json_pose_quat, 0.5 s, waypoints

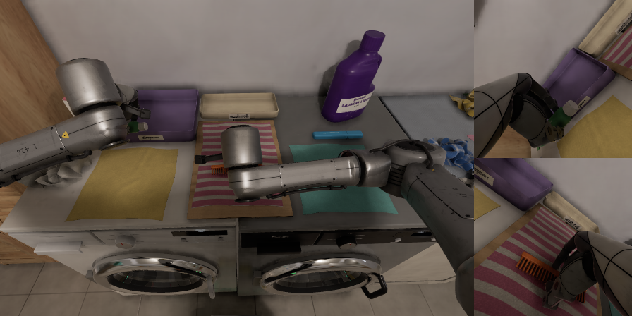R 551 9 25, 0 0 -100, 100 0 0, 13, tips 16 31 122, 18 71 123, 7 49 68, -11 46 60. L 598 287 153, 10 28 -95, -100 0 -10, 21, tips 15 -29 134, 25 -65 136, 7 -66 135, -12 -60 131. Base. Head 0 49. Camera 134 1 551, 66 0 -75, 0 -100 0
{"right": {"position": [0.551, 0.009, 0.025], "rotation": [0.000, 0.707, 0.707, 0.000], "gripper": 0.013, "thumb": [0.016, 0.031, 0.122], "index": [0.018, 0.071, 0.123], "middle": [0.007, 0.049, 0.068], "ring": [-0.011, 0.046, 0.060]}, "left": {"position": [0.598, 0.287, 0.153], "rotation": [0.136, -0.704, 0.694, 0.067], "gripper": 0.021, "thumb": [0.015, -0.029, 0.134], "index": [0.025, -0.065, 0.136], "middle": [0.007, -0.066, 0.135], "ring": [-0.012, -0.060, 0.131]}, "base": [0.000, 0.000, 0.000], "head": [0.000, 0.851]}

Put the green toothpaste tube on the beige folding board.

{"right": {"position": [0.549, 0.010, 0.014], "rotation": [0.001, 0.707, 0.707, 0.000], "gripper": 0.000, "thumb": [0.017, 0.037, 0.120], "index": [0.018, 0.066, 0.121]}, "left": {"position": [0.598, 0.287, 0.154], "gripper": 0.006, "thumb": [0.014, -0.042, 0.131], "index": [0.024, -0.057, 0.132], "middle": [0.006, -0.063, 0.134]}}
